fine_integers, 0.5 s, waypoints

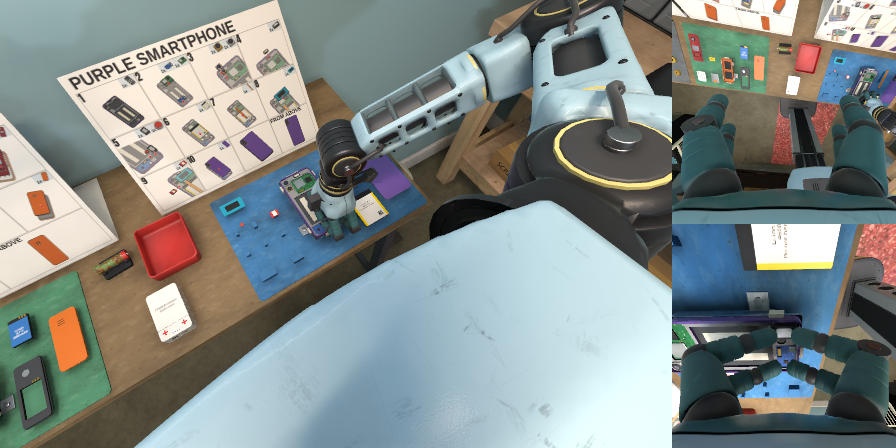R 336 -227 860, 2 10 -99, -99 15 0, 11, tips 19 -13 109, 19 14 110, -19 10 108, -19 -10 108. L 508 172 1317, 0 0 -100, 0 -100 0, 112, tips 19 66 131, 19 -66 131, -19 -66 131, -19 66 131. Base. Head -40 64. Camera 102 -44 1461, 33 -28 -90, -65 -76 0
33557,-22677,86001,-19977,23190,1051,1120,1857,-1332,10944,1857,1408,10952,-1857,1007,10792,-1857,-1005,10793,50837,17228,131683,-31401,4,29,11170,1857,6611,13104,1857,-6610,13103,-1857,-6610,13103,-1857,6615,13101,0,0,0,-7055,11158

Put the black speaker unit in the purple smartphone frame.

33523,-22656,85935,-19949,23203,1010,1349,1857,-1534,10943,1857,1608,10953,-1857,1207,10792,-1857,-1205,10793,50826,17214,131688,-31402,4,53,11170,1857,6611,13104,1857,-6610,13103,-1857,-6610,13103,-1857,6615,13101,4,14,5,-7042,11148
